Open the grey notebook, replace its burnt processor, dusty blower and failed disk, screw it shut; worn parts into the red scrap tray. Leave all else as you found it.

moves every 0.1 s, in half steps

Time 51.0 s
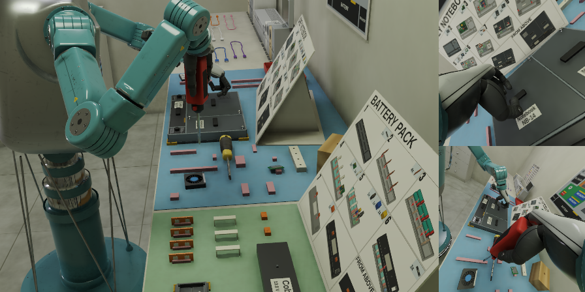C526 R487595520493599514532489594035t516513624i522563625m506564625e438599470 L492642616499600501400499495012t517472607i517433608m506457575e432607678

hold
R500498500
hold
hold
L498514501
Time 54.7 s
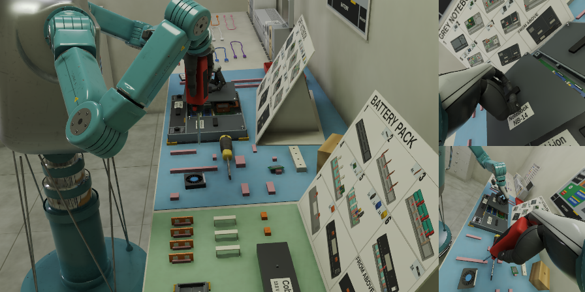C526 R487595520493599513533490594035t516513624i522563625m504564625e438599470 L489640623500600500400500495002t518465606i519440608m507456563e429607685

L469490603500498500500
L469498603500498500500e434484582
L469504603500496500500
L471514604
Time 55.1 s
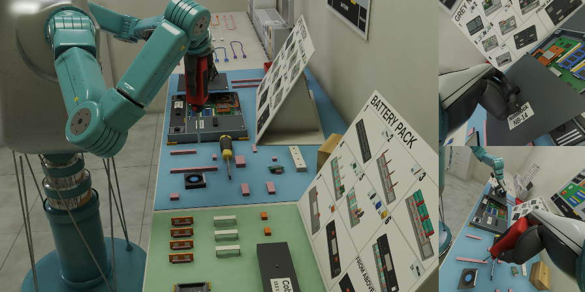C526 R487595520493599513533490594035t516513624i522563625m504564625e438599470 L482639647501600500400501493002t518465606i519440608m507456563e415604701

L469526603
L470534597500498500500
L473540585i501510494m500499500
L484542555
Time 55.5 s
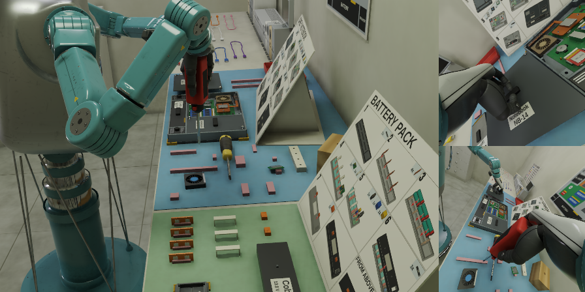C526 R487595520493599513533490594035t516513624i522563625m504564625e438599470 L477647667500600500400500492002t518465606i518440608m507455563e398602712

L494542525
R500498500 L498534504
L500524500t501493497i502507496
L499512498t500498499i500503499
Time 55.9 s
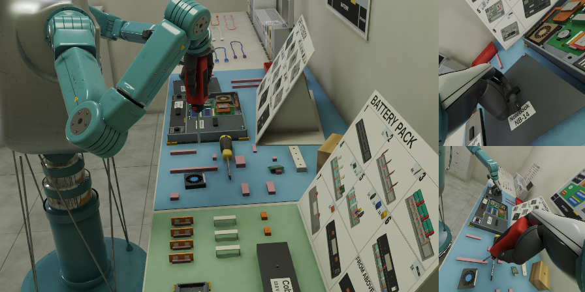C526 R487595520493599513533490594035t516513624i522563625m504564625e438599470 L477653668501600500400501492003t518465606i519440607m507455563e395604713

Lt500501500i500499500
hold
Lt500502500i500498500
Lt500503500i499497500
Lt500506501i499493501m500501502
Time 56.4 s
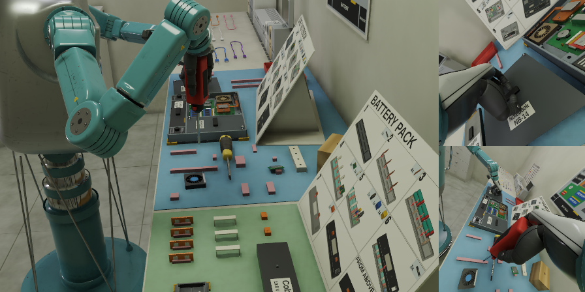C526 R487595520493599513533490594035t516513624i522563625m504564625e438599470 L477653668501600500400501492005t518467606i518439607m507455563e395604713

Rt502544486 Lt500508502i499492501m500501505
Lt500508502i499493501m500500506
Lt499506501i499495501m500500506
Lm500500505
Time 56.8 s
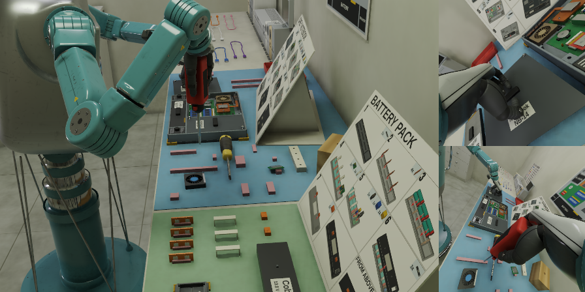C526 R487595520493599513533490594035t515513624i522563625m504564625e438599470 L477653668501600500400501492016t517475606i517431607m507455569e395604713

Lt500501500m500501505
Lt500495499i500504499m500501502
Lt501491497i501508497m500500497
Lt501489497i502510497m500500497
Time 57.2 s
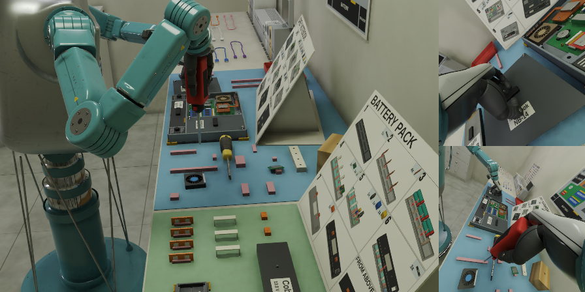C526 R487595520493599513533490594035t515513624i522563625m504564625e438599470 L476653668501600500400501492011t517471605i518434606m507456572e395604713

Lm500500497
Lt500506503i499495503m500501503
Lt499509503i498492504m500500504
L500492500t499510502i498492503e505490504
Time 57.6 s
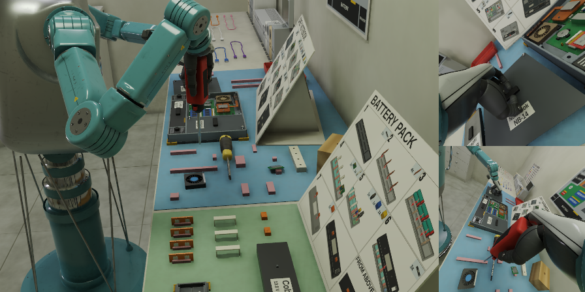C526 R487595520493599513533490594035t515513624i522563625m504564625e438599470 L476653668501600500400501492009t518470606i518435607m507457573e395604712

L500480500t499507501i498494502
L500460500t500502501i499497501
L499442498t500498500i500501499
L500440500i500503499
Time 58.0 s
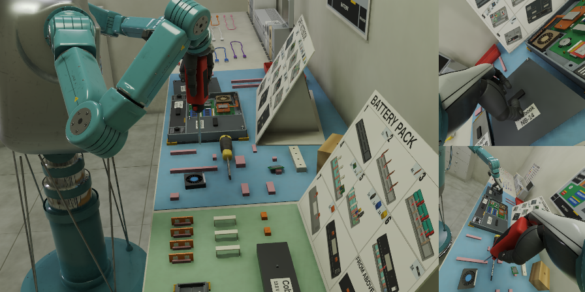C526 R487595520493599513533490594035t515513624i522563625m504564625e439599470 L476646668501600500400501492017t517476607i517430609m507456574e396601714

L500446500
L500462500i500501500
L500482500
hold
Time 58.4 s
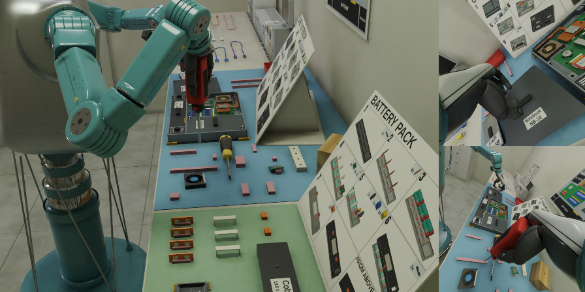C526 R487595520493599513533490594035t515513624i522563625m504564625e438599470 L476637668501600500400501492014t517474606i517432608m507456574e397598715

Rt505544486 L500500500
hold
B500500499
B500500493
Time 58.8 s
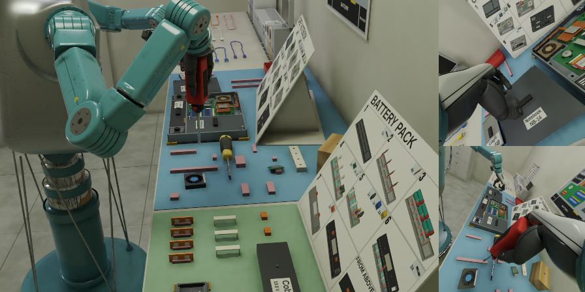C526 R487595520493599513533490594035t516513624i522563625m504564625e438599470 L476637668500600500400500492014t517474606i517432608m507456574e397598715

B500500481
L500500500 B499501467
B499502455
B500502445
